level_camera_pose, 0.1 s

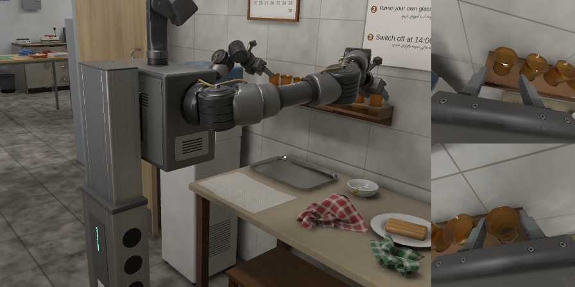R 624 310 1597, 64 53 56, 66 0 -75, 62. L 236 289 1967, 66 53 54, 63 0 -78, 62. Base. Camera 689, 1 31 95, 100 -2 0
R656578649564553556566500425062 L559572742566553554563500422062 B500500500

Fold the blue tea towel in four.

R654577648
